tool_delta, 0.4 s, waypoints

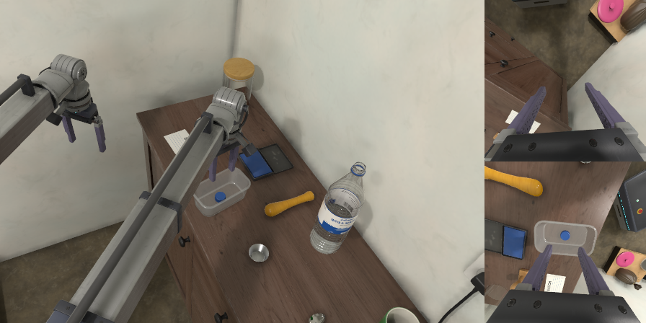R 33 854 720, 0 100 0, -79 0 -62, 52. L -335 854 791, 0 100 0, -95 0 31, 80. Camera 975, 8 74 66, 99 -10 0

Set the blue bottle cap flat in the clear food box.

R500500492500500500500 L500500492
